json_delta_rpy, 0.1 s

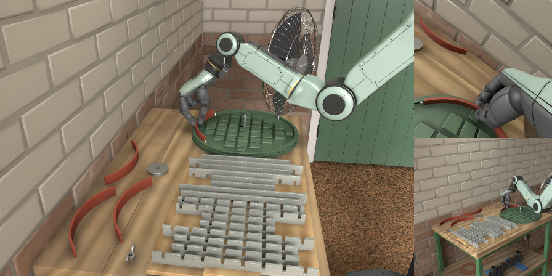R 632 -365 32, -8 4 -100, 94 -33 -9, 0, tips 20 45 149, 31 64 150, 8 64 149, -14 52 67. Base. Camera 776 733 514, -14 -88 -44, -99 16 -1

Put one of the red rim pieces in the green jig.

{"arm": {"grip": 0.01, "thumb": {"thumb_x": -0.1, "thumb_y": -2.4, "thumb_z": 0.1}, "middle": {"middle_x": 0.1, "middle_y": 2.0, "middle_z": 0.0}}}
